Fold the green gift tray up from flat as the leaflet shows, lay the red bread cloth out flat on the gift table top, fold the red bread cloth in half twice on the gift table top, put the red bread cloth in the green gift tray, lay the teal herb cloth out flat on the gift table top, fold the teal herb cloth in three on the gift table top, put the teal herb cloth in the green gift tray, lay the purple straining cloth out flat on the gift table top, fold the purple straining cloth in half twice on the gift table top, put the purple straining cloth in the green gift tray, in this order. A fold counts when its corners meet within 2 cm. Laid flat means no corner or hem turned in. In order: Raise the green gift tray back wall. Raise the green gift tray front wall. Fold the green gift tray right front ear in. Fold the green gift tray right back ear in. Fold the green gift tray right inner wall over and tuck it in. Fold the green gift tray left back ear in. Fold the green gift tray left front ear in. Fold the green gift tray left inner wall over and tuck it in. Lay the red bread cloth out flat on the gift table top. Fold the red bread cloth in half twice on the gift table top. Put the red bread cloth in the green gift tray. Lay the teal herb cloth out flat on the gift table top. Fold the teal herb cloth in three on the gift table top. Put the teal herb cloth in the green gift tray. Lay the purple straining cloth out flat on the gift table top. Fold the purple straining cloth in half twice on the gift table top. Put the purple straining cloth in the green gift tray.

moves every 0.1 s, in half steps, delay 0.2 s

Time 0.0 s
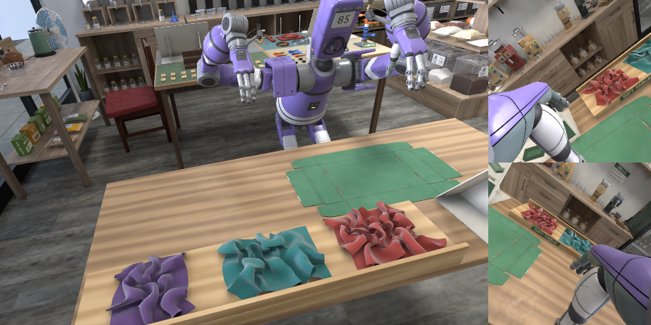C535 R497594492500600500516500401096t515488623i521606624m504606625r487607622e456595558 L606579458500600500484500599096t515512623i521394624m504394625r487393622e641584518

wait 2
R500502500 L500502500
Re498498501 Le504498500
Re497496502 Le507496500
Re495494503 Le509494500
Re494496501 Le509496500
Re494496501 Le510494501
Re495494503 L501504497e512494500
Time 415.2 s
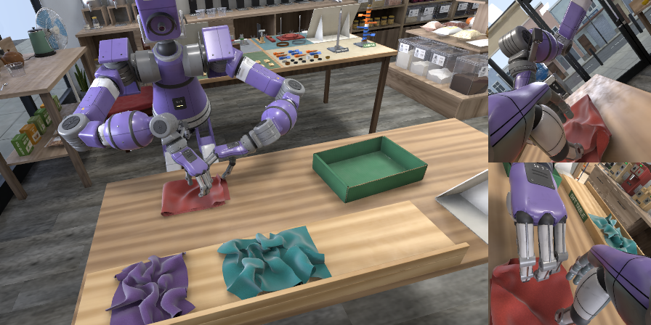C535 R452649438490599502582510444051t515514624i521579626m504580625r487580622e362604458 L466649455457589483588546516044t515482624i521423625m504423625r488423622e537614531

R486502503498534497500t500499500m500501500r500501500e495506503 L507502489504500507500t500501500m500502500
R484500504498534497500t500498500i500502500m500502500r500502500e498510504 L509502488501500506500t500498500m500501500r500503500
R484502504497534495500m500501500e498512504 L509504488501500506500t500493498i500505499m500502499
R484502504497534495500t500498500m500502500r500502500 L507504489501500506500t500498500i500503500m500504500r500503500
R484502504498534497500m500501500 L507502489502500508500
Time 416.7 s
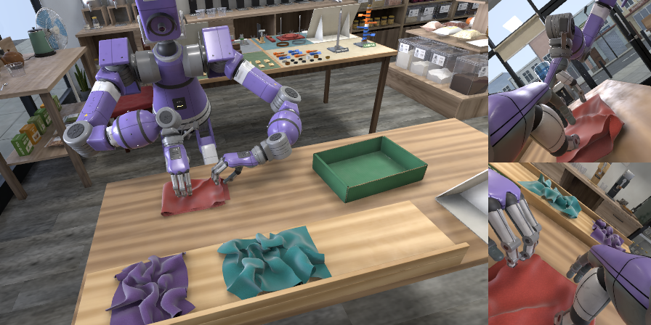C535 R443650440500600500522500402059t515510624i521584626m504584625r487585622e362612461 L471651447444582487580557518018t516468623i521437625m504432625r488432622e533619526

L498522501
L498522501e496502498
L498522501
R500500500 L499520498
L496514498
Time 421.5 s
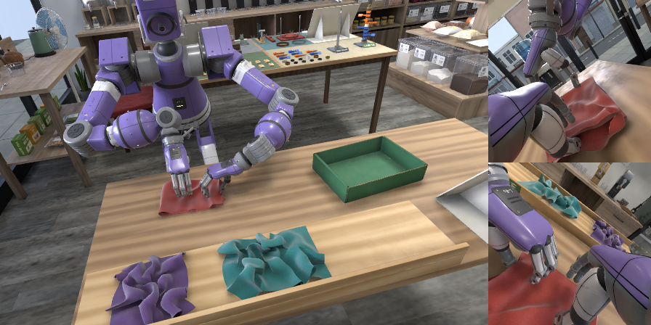C535 R443650440500600500522500402059t515510624i521584626m504584625r487585622e362612461 L463659442464593492591537521025t516473624i521433625m504432625r488432622e529617516

L493506500506500474500e499472473
L495506499506502474500
L496506498507500475500
hold
L500504500501500495500t499504501
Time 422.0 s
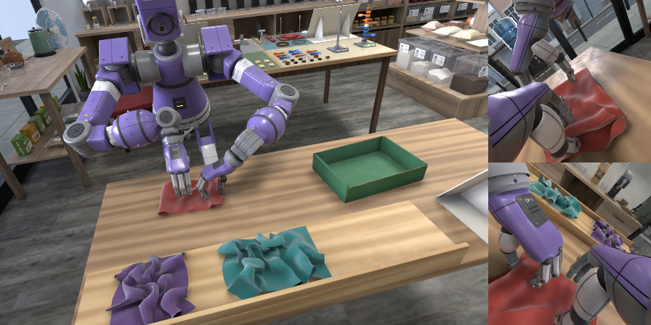C535 R443649440500600500522500402059t515510624i521584626m504584625r487585622e362612461 L462660442485599496596515522025t515473624i521433625m504432625r488432622e529611510

hold
hold
R503512501
R504526502 Lt500504500
R504532502 Lt501504500
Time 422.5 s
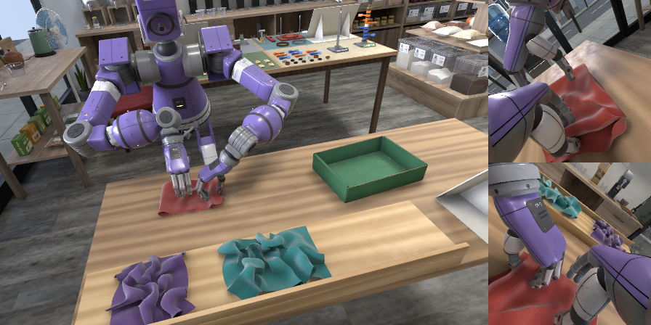C535 R443649440500600500522500402059t515510624i521584626m504584625r487585622e362612461 L461660442492600498597508522026t514473624i521433625m504432625r488432622e528609508

R504530502
R496524500
R487516498
R482516497
R479516496e477496504 Lt501503501
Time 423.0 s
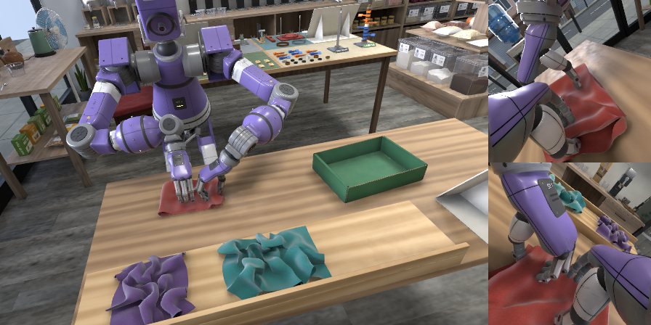C535 R443657441500600500522500402059t515510624i521584626m504584625r487585622e362615463 L462660442492600498597508522026t514474624i521433625m504432625r488432622e528609508

R476508495
R473502493
R471502494 Lt501503501
R470502492
R470500492 Lt502503501
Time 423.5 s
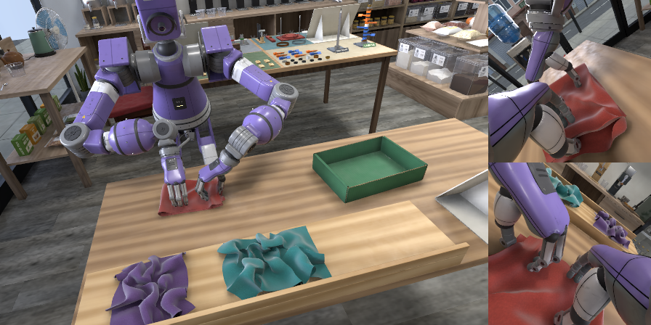C535 R437659440500600500522500402059t515510624i521584626m504584625r487585622e356614464 L462660442492600498597508522027t515474624i521433625m504432625r488432622e528609508

R470498492
R471500494
R471502494 Lt502502501
R474502494
R478500494
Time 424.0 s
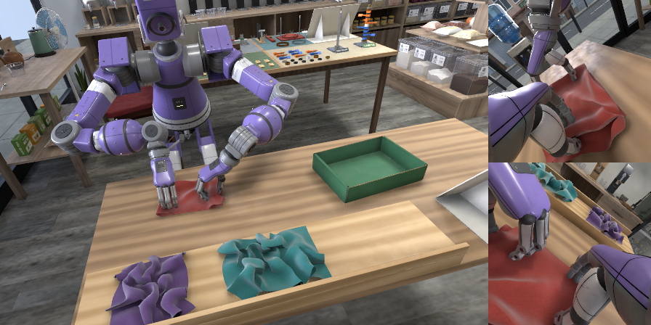C535 R429659438500600500522500402059t515510624i521584626m504584625r487585622e347613467 L462660442492600498597508522027t515474625i521433625m504432625r488432622e528609508

R479502496
R479502496 Lt502502500
R479502496e480488505 Lm500501500
R478502494
R478502494
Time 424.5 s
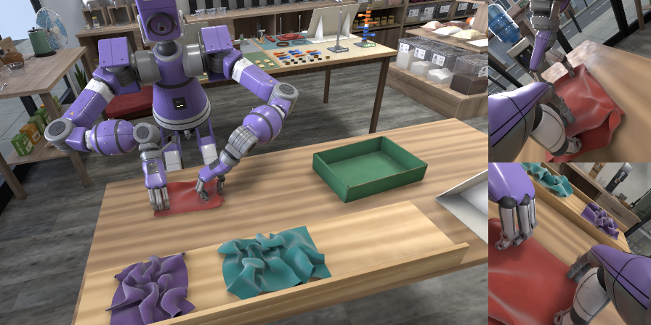C535 R423660436500600500522500402059t515510624i521584626m504584625r487585622e341612469 L462660442492600498597508522026t515474625i521433625m504432625r488432622e528609508

R481498495t500502500i500498500m500498500r500498500
R486486496t501506500i500497500r500494500
R494472497t501513499i499493499m500496499
R496464498t501519498i499490499m500494499r500495500 Lt501502500
R496464498t501517497i500490499m500493499r500495500
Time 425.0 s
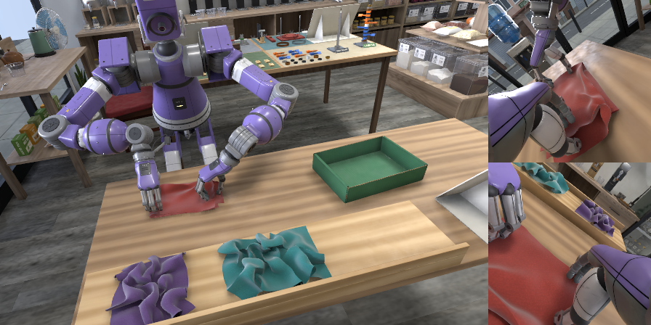C535 R418659435500600500522500402058t515510624i521583626m504583625r487584622e337609471 L462660442492600498597508522026t515474625i521433625m504433625r488432622e528609508

R497478499t499493501i500502501m500499501r500501500
R499492498m500502501
hold
Ri500502500
hold
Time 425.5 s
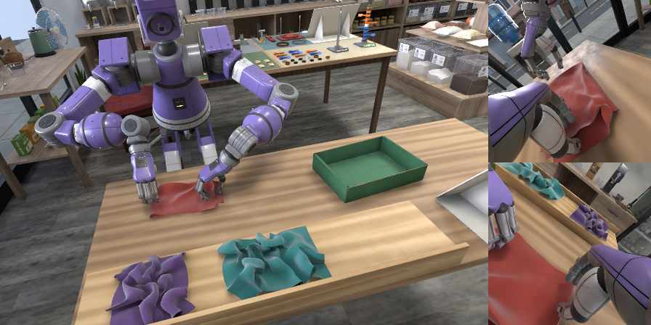C535 R417652435500600500522500402038t515523624i521575625m504577625r487578622e336606470 L462660442492600498597508522026t515474624i521433625m504433625r488432622e528609508

R500504500500504500500t500493500i500506500m500506500r500506500
R499508503500510500500t500498500i500502500m500501500r500502500 Lt502502500
R499510503500512500500t500494500i500506500m500506500r500506500
R499510503500510500500t500498500i500502500m500502500r500502500
R498510501500510500500t500492500i500508500m500508500r500507500
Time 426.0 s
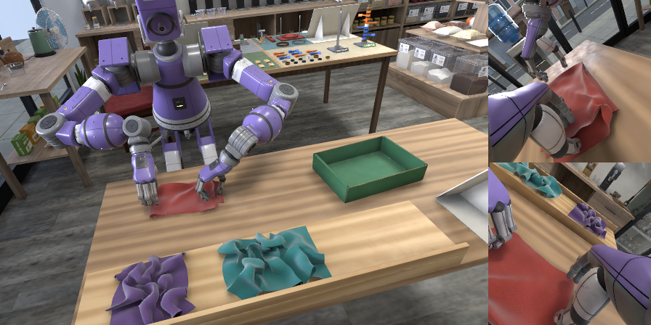C535 R417653435500600500519500402056t515511625i521582626m504583625r487583622e337607470 L462660442492600498597508522026t515474624i521433625m504433625r488432622e528609508

R497512502500510500500t501488500i500511500m500511500r500511500 L500502500499500503500
R498514501500506500500t501486500i500514500m500514500r500513500 L503500501497500515500t501501501
R500514500 L506500503494500529500
R500514500r500505500 L509500504492500534500
R500516500m500501500e500500500 L511502503491500537500
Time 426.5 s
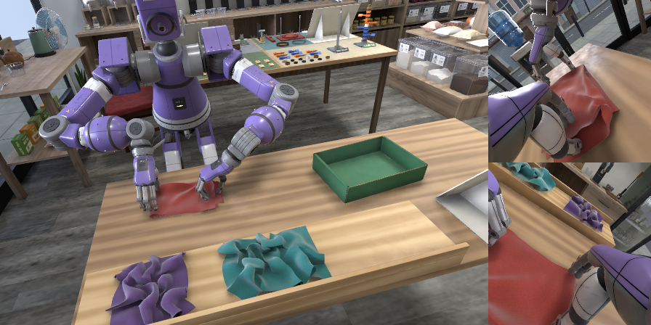C535 R416656435500600500510500401082t515499625i521595626m504595626r487595622e338610470 L462660442488599497597512522027t516475624i521433625m504433625r488432622e528610509

R500518500 L508502502493500536500
R499514498r500498500 L508504502492500534500t500501501
R498510501t500508502i500496501m500498500r500495500 L503504501494500522500
Rt500515502i500493501m500496500 L500506500499500510500
Rt500517502i500491501m500495500
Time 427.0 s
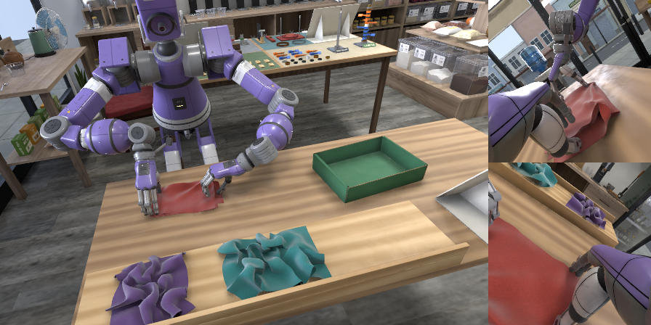C535 R416659435500600500510500401091t515494625i521600626m504599626r487600622e338610470 L463658443458590490588543520025t516473624i521433625m504433625r488432622e529618517

Rt500514501
Rt500507500m500497500r500498500
Rt500501500i500500499m500499500r500497500 Lt499504500
Rt500497499i500502499
Rt500495499i500503499r500498500 Lt499505500
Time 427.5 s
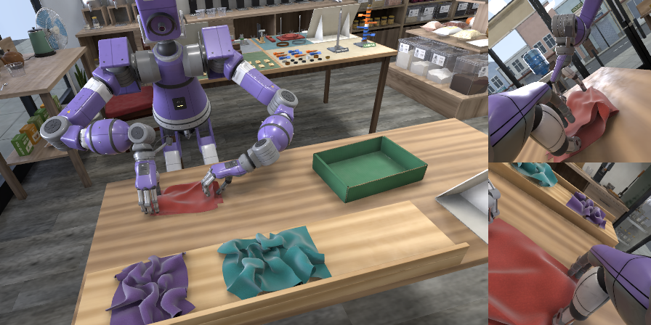C535 R416660436500600500510500401069t515508627i521591627m504594625r487595622e338611470 L463658443455589490586547520024t516472625i521433625m504433625r488432622e529619518

Rt500495499r500498500
Rt500496499r500498500 Lt499505501
Rt500496499i500501500 L499504498t499505501
Rr500499500 L499504494
Rr500499500 L500504491t499506501
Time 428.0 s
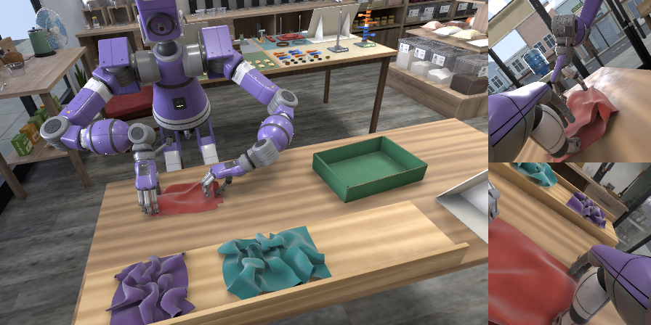C535 R416660436500600500510500401076t515503625i521593626m504594625r487591622e338611470 L463658443455588490586547520025t515473624i521433625m504433625r488432622e529619518

L499504489
Rt500499500r500499500 L499504489t497506501
L499504489
Rt500499500 L499504489
L499504489t496506501
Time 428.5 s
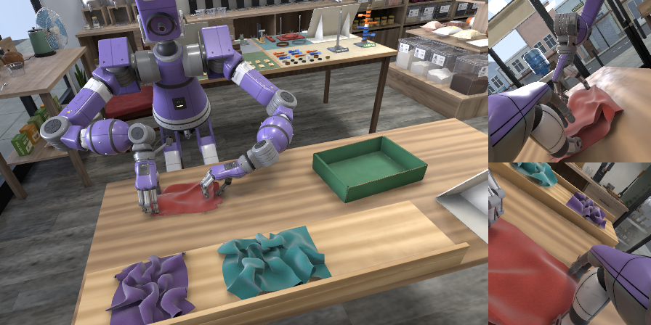C535 R416660436500600500510500401078t515501625i521594626m504594625r487590622e338611471 L463658441454588490586547520025t517473624i521433625m504433625r488432622e528619517

Ri500501500 L499506489
L499506489
Rt500499500 L499506489t496506501
L499506489
L500504491
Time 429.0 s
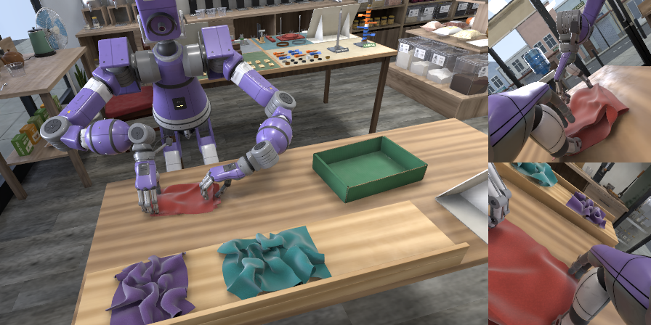C535 R416660436500600500510500401079t515500625i521595626m504594625r487590622e338611471 L462658439454588490586547520025t516473624i521433625m504433625r488432622e526619514

L500506493t495506501
hold
hold
hold
R501492497 L498498497500500496500t496508500i500499500m500499500r500499500
R499484498 L496490498500500493500t496510500i500498500m500498500r500498500e509482495
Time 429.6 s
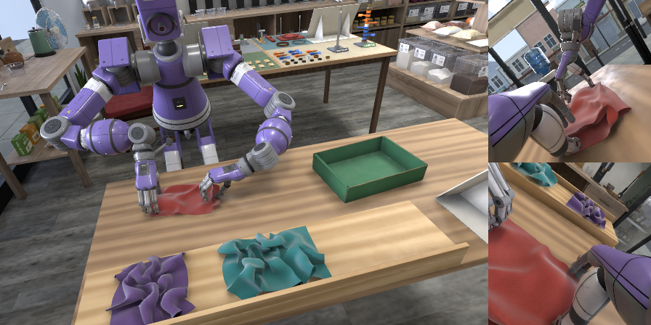C535 R416660436500600500510500401080t515499625i521595626m504594625r487590622e338611471 L462658437454588490586547520025t515473625i521433625m504433625r488432622e525620513

R499478498 L496484498500500493500
R501478502t500499500m500502500r500507500 L499480498502498492500t501502500i500497500m500497500r500497500
R508478502500498500500 L506478499504492486500t503497500
R515478503500494500500t500501500i500499500m500498500r500502500 L517476497504486484500t503498500i500497500m500496500r500497500
R519476505500492500500t500503500i500497500 L524478498506484483500
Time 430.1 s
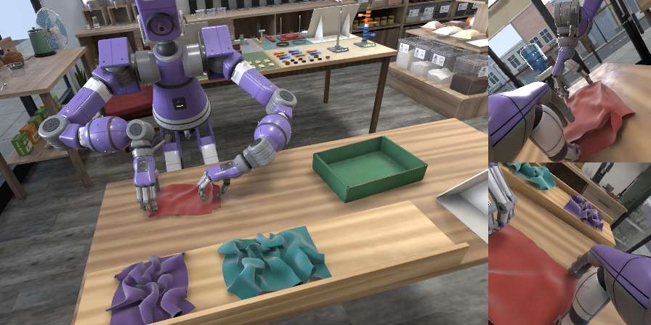C535 R416656436500600500510500401081t515499625i521595626m504594626r487591622e338609470 L462655437460591491589541521036t512482625i521430625m504431625r488430622e527616512

R519478505500492500500m500495500r500496500 L525480500507484484500t501501500i500497500m500497500r500497500
R519476505500492500500t500502500i500497500m500495500r500496500 L524478498506482483500m500498500
R519476505500490500500t500505500i500495500m500495500r500496500 L525478495506482483500t501502500i500498500m500498500r500498500
R519478505500490500500t500508500i500497500m500495500r500495500 L524480498506482483500t500503500i500497500m500497500r500497500
R516478504500492500500t500502500i500497500m500496500r500495500 L521480497506484483500t500502500i500498500m500498500r500498500
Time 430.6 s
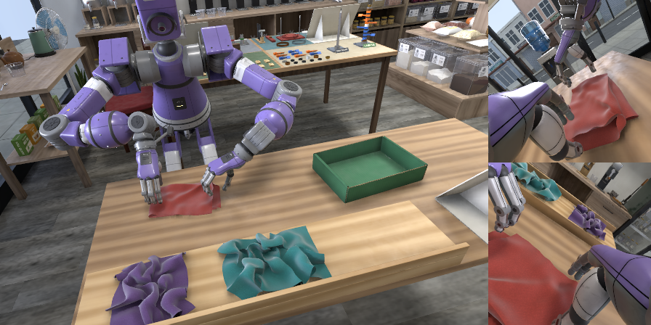C535 R421650437500600500516500401075t515501625i521592626m504590625r487592622e341608467 L468650436476597491590525536039t515480625i521426625m504426625r488426622e532608513

R511486503t500502500i500497500 L515488498
Rt500502500 L506496499501496497500
Rt500502500i500497500
Rt500502500
Rt500500499i500501500m500499500
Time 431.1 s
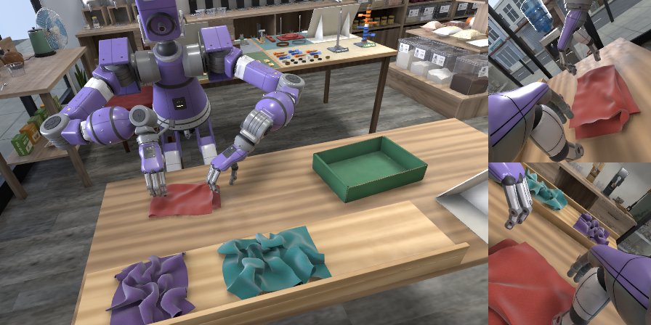C535 R424645438500600500522500402064t515507625i521586626m504585626r487585622e343606466 L473646436488599493587514547043t515482625i521424625m504424625r487423622e535603513

R502500499501498502500i500500499r500499500 L498500501500502500500t500499500i500501500m500501500r500501500
R510502494502486503500e503488494 L495502507496506505500
R521504488506474506500t500507500i500495500m500497500r500498500 L492506514491508512500t500498500i500502500m500502500r500502500
R524504486507468508500t500502500i500499500m500500499 L491510517490510515500t500495499i500502500m500501500
R527504487507466508500t500507500i500496500m500498499r500498500 L490510515490510515500t500498500i500502500m500502500r500502500
R526504485507466508500t500501500i500499500m500499500 L489508513490510515500t500496500i500502500m500501500
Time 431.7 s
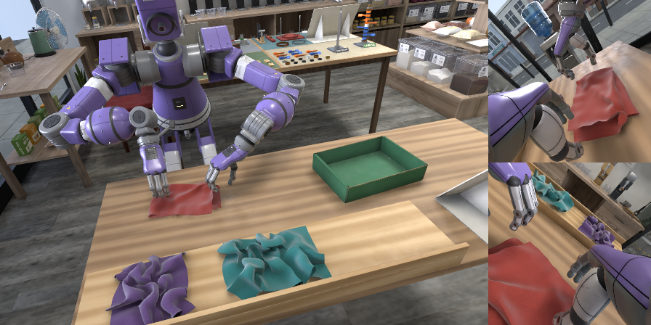C535 R426646436497600502531503405060t515509624i521584625m504583626r487584622e344604464 L472647437484598491588519543041t515481625i521425625m504425625r488424622e535604515

R526504485507466508500i500498500m500498500r500498500 L490508515490510515500t501492499i500505500m500503500r500502500
R526504485507466508500 L492508514488510516500t500499500i500501500m500501500r500502500
R524506486505468509500t500501500i500498500m500498500r500498500 L490510515490512515500t500495499i500504499m500503500r500503500
R526506485505466509500t500504500i500498500m500499500 L490510515490512515500t499503500i500501500r500502500
R524504486507466508500t500501500m500498500r500498500 L489508513490510515500t500501500m500502500r500502500e499516514
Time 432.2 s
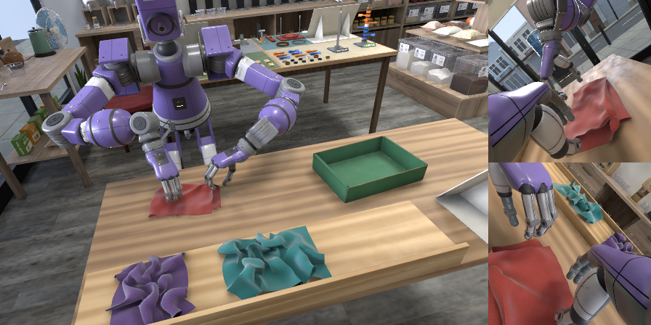C535 R433647433488599506559512420053t515513624i521581625m504581625r487582622e349602461 L469649441469594483588535532030t516474624i521430625m504428625r488427622e536610521

R524504486507468508500t500503500i500498500m500499500 L490510515490510515500t500499500
R526504485508468509500t500507500i500495500m500497500r500498500e536484486 L490510515490510515500t501493499i500503499r500502500
R528504484508466509500t500501500i500499500m500500501 L490508515488510516500t500501500i500501500
R527504487505466509500t500506500i500496500m500498500r500498500 L490510515489510513500t500497500i500503500m500502500r500502500
R525506488505468509500t500497500i500501500m500499500 L491512512493508511500t499502501i500500501
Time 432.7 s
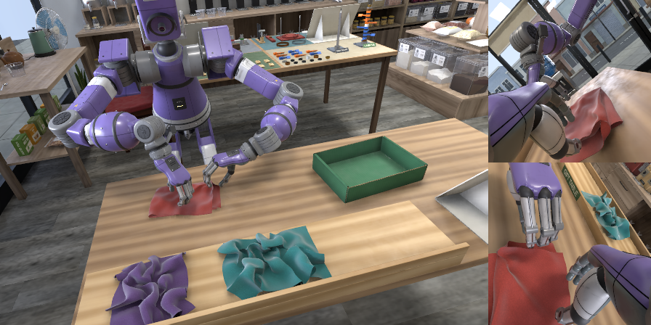C535 R439648429478597507579522442046t515517624i521578625m504579625r487579622e358600458 L465651445455587479585549519028t515473624i521431625m504430625r488430622e535615525

R524504486507468508500t500499500i500499500m500498500r500498500 L493508508493506508500t500498500i500501500m500501500
R524504486507466508500t500497500i500501500 L496508505496504505500t501492498i500505499m500503499
R525504488505466509500t499500500i500499500m500498500r500498500 L499510503t500501500i500500499m500501500
R525506488505466509500t500504500i500498500m500499500 L500510500i500499500
R525506488507468508500t500502500m500498500r500498500 L500508500
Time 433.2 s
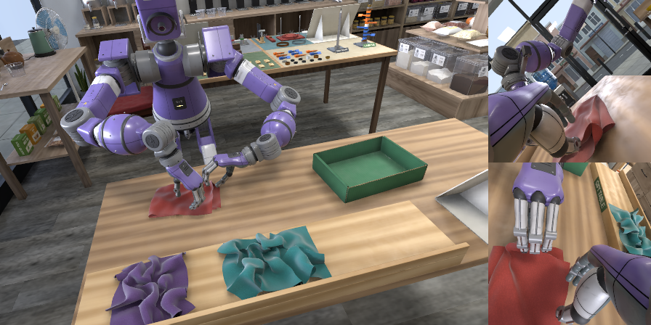C535 R446650425468595504590532471044t515518624i521576625m504577625r487577622e370598455 L463653447445580476581558510023t515471624i521434625m504432625r488432622e532620527

R527504487507466508500t501505500i500498500 L498508501
R524504486505468509500t500499500i501500500 L500510500
R514512492503482505500 L500510500
R506520499501494502500 L500510500
R500524500 L500508500
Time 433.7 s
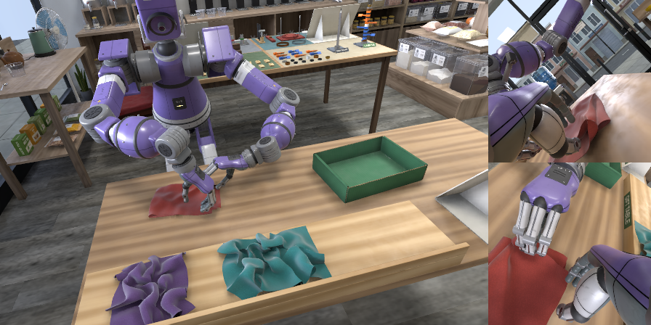C535 R452651422461592499592539499038t515521624i521574625m504575625r488575622e386596455 L463655447445580476581558510025t515473624i521433625m504433625r488432622e532621527

R500524500 L499508498
R501522502i499500500 L499510498
R501522502 L498510501
R500514500
Lt500503501
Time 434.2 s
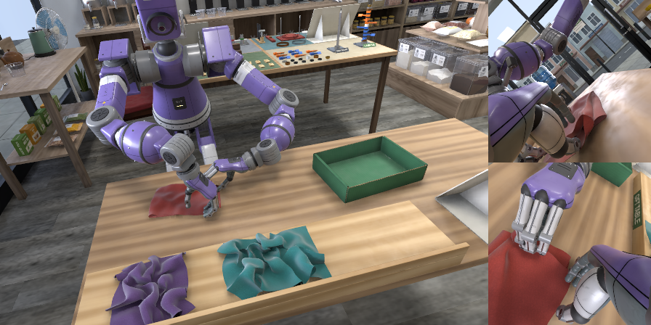C535 R453656421459591498591541504040t515519624i522574625m504574625r488575622e388599456 L463658447445580476581558510025t515473624i521433625m504433625r488432622e531622527

Lt501504501
hold
R499502498498500501500i501502501 Lt501505501
R498504501487500501500
R499504505475500500500i501503501e467496494 Lt502506502
R500504509481500499500e476494495 Lt502507502
R504504507i500504500
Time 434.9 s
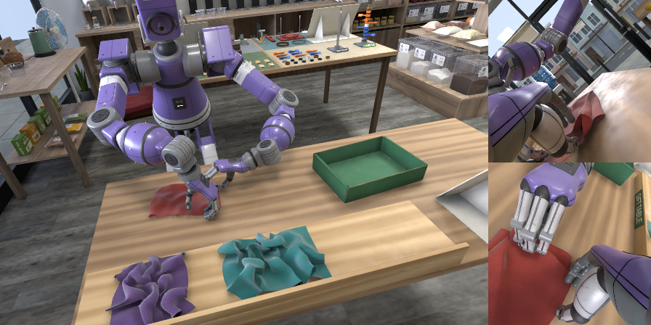C535 R453658421460591495591541503039t515519624i521572625m504574625r488575622e387599456 L463658447445580476581558510023t514471624i521433625m504433625r488432622e531622527

R507504508i500505500 Lt502507501
R508504509 L500506500t502507501
R508504509i500506501 Lt502508501
R509504508i500506501
R510502510 Lt502509501
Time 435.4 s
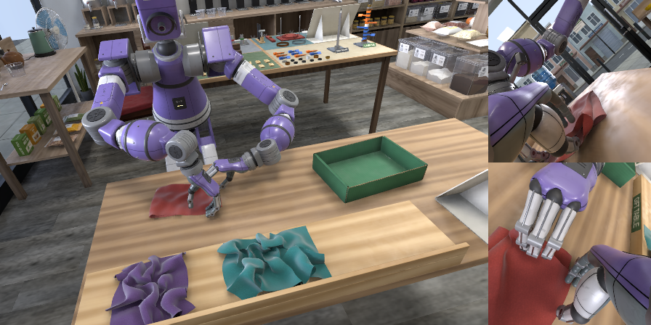C535 R455658423460591487592540500039t515519624i521572625m504574625r488575622e384599455 L463658447445580476581558510024t515471624i521433625m504433625r488432622e531622527

R509502511
R508502509i501506501
R509504508i501506501 Lt502510502
R509504508
R508504509
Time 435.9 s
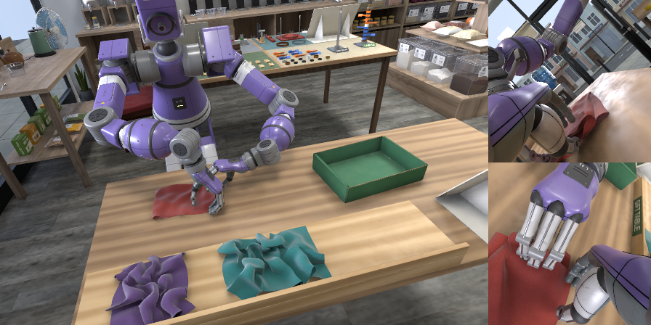C535 R457658425460591487592540500040t515519624i521574625m504574625r488575622e386599456 L463658447445580476581558509024t515472624i521433625m504433625r488432622e531622527

R506504506
hold
Lt502511501
Ri500506500
hold
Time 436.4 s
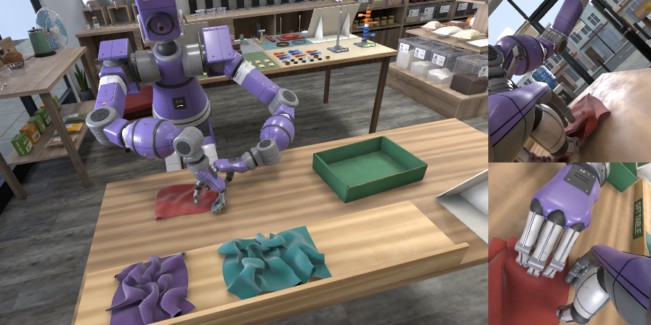C535 R459658427460591487592540500040t515519624i521574625m504574625r488575622e387599456 L462658447445580476581558509025t515473624i521433625m504433625r488432622e531622527

hold
R498496501500500500500
R498486501501500497500 Lt502511502
R500480500500500496500
R503480501500500496500i500497500 Lt501512502
R514482508500498500500i500495500
R525484516
R534486520500496504500
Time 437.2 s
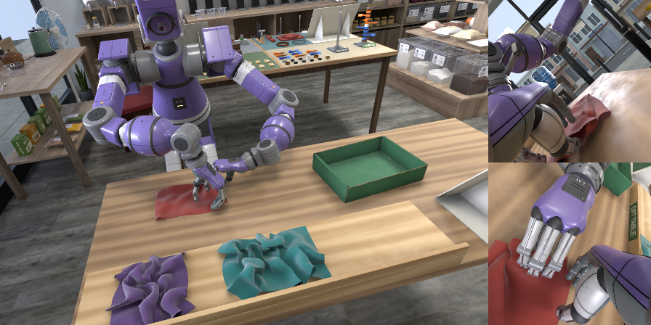C535 R459654427463592487593538500043t515519624i521579626m504574625r488575622e385598455 L462658447445580476581558509025t515473624i521433625m504433625r488432622e531622527

R532486521500496504500
R521492513
R506498503
Lt501513501
hold
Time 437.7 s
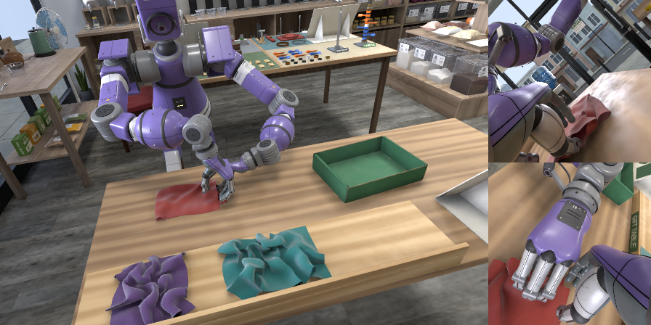C535 R465651432461591486592540502040t515519624i521575626m504574625r488575622e392596456 L463658447445580476581558509025t515473624i521433625m504433625r488432622e531622527

R500502500
R505508501
R510516506
R513520506
R513520506
R506518503 Lt501513502
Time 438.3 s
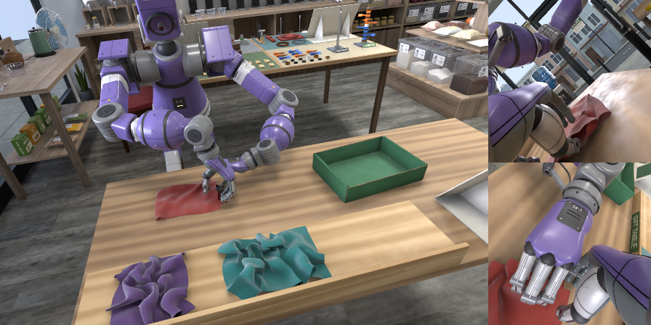C535 R466652432461591486592540502040t515519624i521575626m504574625r488575622e393597456 L462658447445580476581558509026t515474624i521433625m504433625r488432622e531622527

R501518502
R499520498
R499520498
R498512497
R494508497
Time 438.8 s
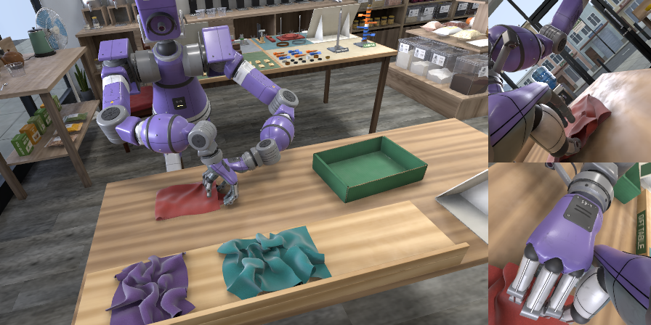C535 R468657433461591486592540502040t515519624i521575626m504574625r488575622e395599457 L462657447445580476581558509026t515474625i521433625m504433625r488432622e531622527

R492506493499500503500
R492504493
R491504492i500503500
R491504492 Lt501513501
Ri500504501
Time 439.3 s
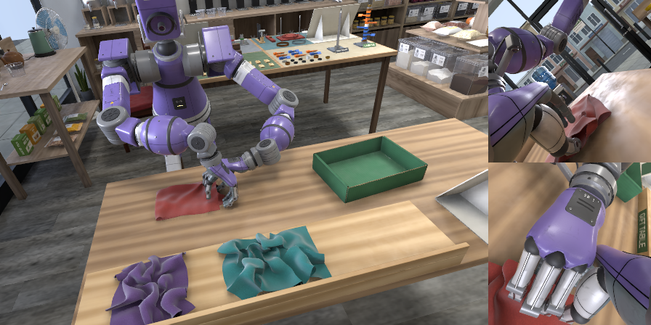C535 R467658432461591486592540502039t515519624i521572625m504574625r488575622e394600457 L462657447445580475581558509026t515474625i521433625m504433625r488432622e531622527

hold
Ri500504501
hold
Ri500505500 Lt501514501i500499500m500499500r500499500
L505504501502500499500
L509498504502500496500t501515501i500498500m500498500r500498500
Ri501505501 L510492506501500495500t501514501
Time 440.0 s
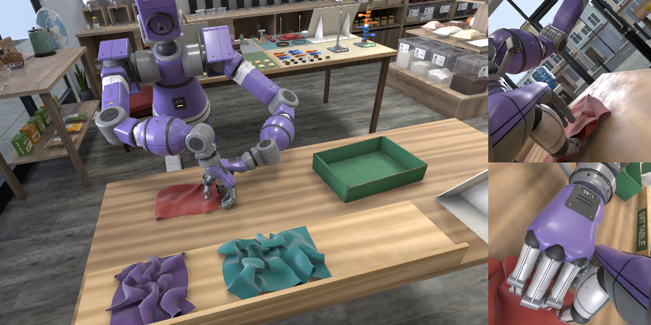C535 R466658432460591486592540502040t515519624i521573625m504574625r488575622e393600457 L462657447445580476581558509027t515474624i521432625m504432625r488432622e531622527

L508488507501500495500t501514500i500496500m500497500r500497500
Ri500506501 L500482509503498494500r500497500
Ri500506501 L492474509502498492500t500507499i500495500m500495500r500495500
L488468511501498490500t499495500
Ri500507501 L486468512502500492500t499492500i500497500r500497500
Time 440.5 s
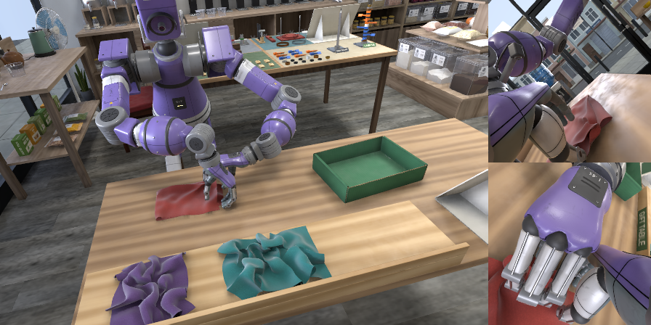C535 R466658431460591486591540502040t515519624i521573625m504574625r488575622e393600457 L464654449450583477584554511047t516490625i521428625m504429625r488428622e533619528

L480484514501500495500t499491500e512480498
Re498494497 L472496511501500495500t500496500i500498500m500498500r500498500e507488496
L470502512
Ri500507501 L470504512501500497500
Ri500507501 L481504506
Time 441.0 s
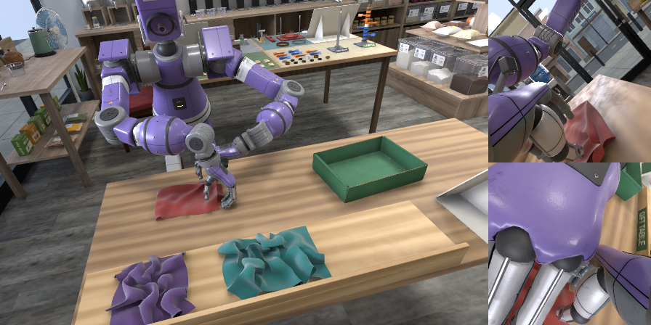C535 R466658431460591486591540502040t515519624i521574625m504574625r488575622e393599457 L458649453456587478587548512044t515483625i521424625m504424625r488424622e536614528

L494500501
L500500500
Ri500508501
L500502500
L499510498
L499518498
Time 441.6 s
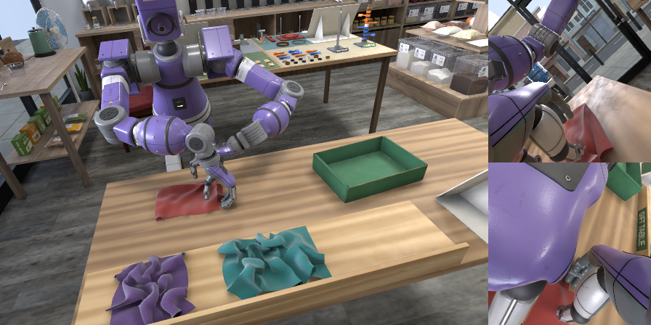C535 R466658431460591486591540502040t515519624i521574625m504574625r488575622e393599457 L455650454457587478588547513044t515483625i521424625m504424625r488423622e536614527

R500508500 L497522499
L497522499
R499508498 L498522501
Ri500509501 L498520501
L500514500
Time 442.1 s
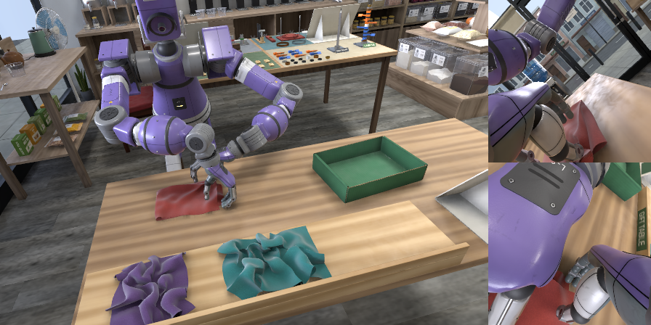C535 R466658431460591486592540502040t515519624i521573625m504574625r488575622e393599457 L454654454456587478587547512044t515483625i521424625m504424625r488423622e535617527

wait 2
Ri500510501
hold
L501502502
L503502505
L505502509
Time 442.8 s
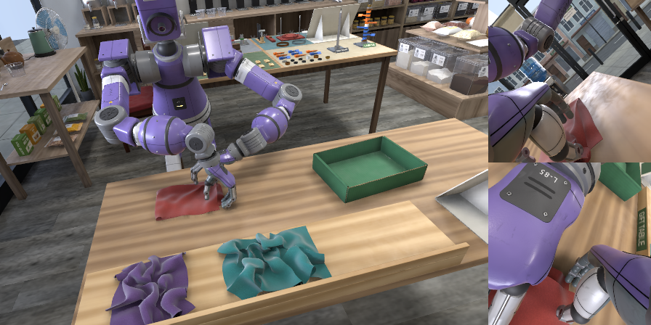C535 R466658431461591486592540502040t515519624i521573625m504574625r488575622e393599457 L454656454457587478588547512044t515482625i521424625m504424625r488423622e534618528

Ri500511501 L505502509
L505502509
L503502510t501502499
L503502510
Ri500511500 L505502509t501502500
